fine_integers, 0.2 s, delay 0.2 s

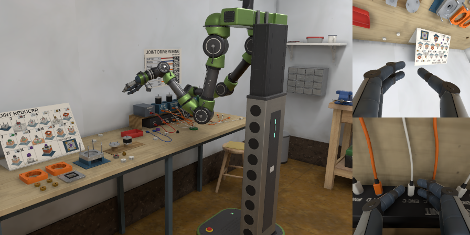R 712 -292 853, 21 4 -98, -17 99 0, 25, tips 0 -22 145, 12 20 147, -12 20 146. L 494 496 1170, 69 41 -60, -34 91 24, 25, tips 0 21 145, 12 -21 146, -12 -20 146. Base. Camera -907 1615 1443, 66 -72 -24, -74 -67 0
71183,-29206,85312,-2434,29223,282,2486,0,-2179,14547,1152,2032,14653,-1151,2001,14648,49413,49597,116998,-2692,22366,4583,2483,0,2147,14522,1152,-2054,14628,-1151,-2040,14637,0,0,0

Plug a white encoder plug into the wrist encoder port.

68286,-29246,90023,-2276,28809,268,2445,0,-2126,14529,1151,2026,14690,-1151,2021,14628,49437,49587,116988,-2692,22370,4586,2457,0,2197,14499,1151,-2089,14626,-1152,-2028,14642,5,-12,-4
